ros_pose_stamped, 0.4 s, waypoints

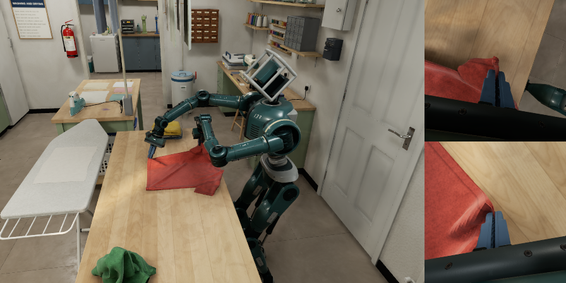R 680 -128 940, 36 23 -90, 85 -48 22, 2. L 381 -161 986, 5 -41 -91, -99 -11 0, 3. Base. Camera 611 1366 1790, -17 -87 -46, -98 18 2
right_pose: {position: {x: 0.6800, y: -0.1283, z: 0.9404}, orientation: {x: -0.831, y: -0.512, z: -0.219, w: 0.001}}
right_gripper: {position: 0.0025}
left_pose: {position: {x: 0.3811, y: -0.1611, z: 0.9860}, orientation: {x: 0.727, y: -0.654, z: 0.156, w: 0.139}}
left_gripper: {position: 0.0033}
base: {forward: 0.0000, left: 0.0000, turn_left: 0.000}

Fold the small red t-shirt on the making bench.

right_pose: {position: {x: 0.6793, y: -0.1029, z: 0.9438}, orientation: {x: -0.825, y: -0.520, z: -0.203, w: -0.092}}
right_gripper: {position: 0.0000}
left_pose: {position: {x: 0.3803, y: -0.1139, z: 0.9942}, orientation: {x: 0.717, y: -0.655, z: 0.175, w: 0.160}}
left_gripper: {position: 0.0014}
base: {forward: -0.0002, left: 0.0001, turn_left: 0.000}
